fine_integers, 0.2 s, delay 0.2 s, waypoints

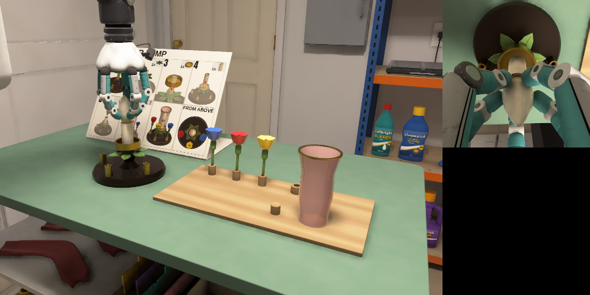R 631 162 151, 0 0 -100, -88 -48 0, 29, tips 0 -21 146, 22 -7 147, 14 19 147, -13 18 147, -20 -6 147. Base. Camera -17 -339 338, 87 36 -33, 38 -92 1
63109,16215,15099,-27037,15996,-53,2886,0,-2109,14622,2159,-687,14699,1380,1926,14706,-1306,1833,14726,-1994,-615,14701,0,0,0

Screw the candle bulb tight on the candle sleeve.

63070,16149,15081,-27049,15956,-70,3045,0,-2210,14622,2261,-688,14697,1479,1926,14700,-1314,1928,14726,-2110,-622,14705,-1,-1,-2
